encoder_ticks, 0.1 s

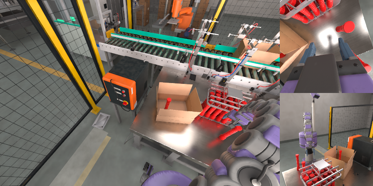R joints 18 19 3 18 1 10 -9, 672 -230 917, 33 -8 -94, -24 -97 0, 71. Torso joints 105. Base. Camera 42 177 1650, 56 31 -76, 49 -87 0
2253,2261,2076,2257,2055,2163,1942,71,105,0,0,2048

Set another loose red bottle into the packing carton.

2272,2277,2099,2239,2044,2171,1903,71,105,0,0,2048
